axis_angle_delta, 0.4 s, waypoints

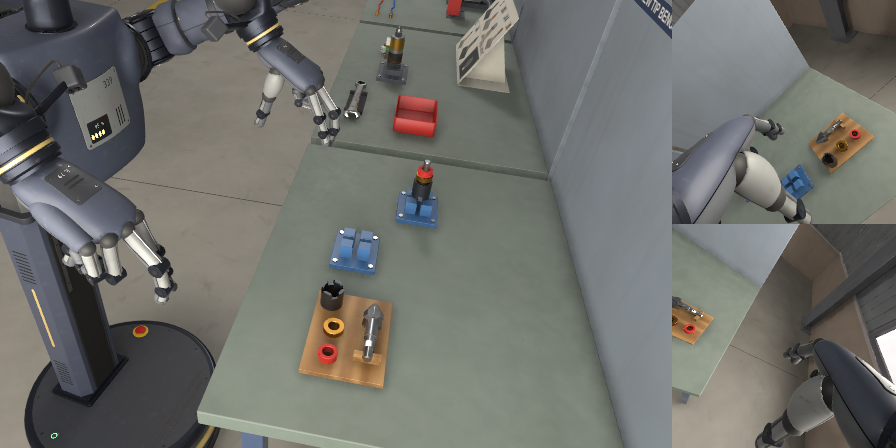R 447 -391 377, 0 0 -100, 100 0 0, 96, tips 15 -12 123, 23 106 124, 6 106 125, -10 40 69, -22 39 64. L 495 -5 375, 0 0 -100, -100 0 0, 96, tips 15 12 123, 23 -106 124, 6 -106 125, -10 -40 66, -22 -39 60. Base. Camera 774 -728 797, -20 76 -62, 94 32 8

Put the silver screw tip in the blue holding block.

right thumb: 0.0 0.0 0.0; index: -0.1 0.0 0.0; middle: 0.0 0.0 0.0; ring: 0.0 0.0 -0.3; little: 0.1 0.0 -0.2
left position: 1.7 -0.4 -2.6; rotation: 0.00 -0.03 1.00 0.8; gripper: 7.5; thumb: 0.0 -1.4 0.1; index: 0.1 1.7 0.1; middle: 0.0 1.5 0.0; ring: 0.0 0.1 0.0; little: 0.0 0.0 0.0
base: 0.0 0.0 0.0
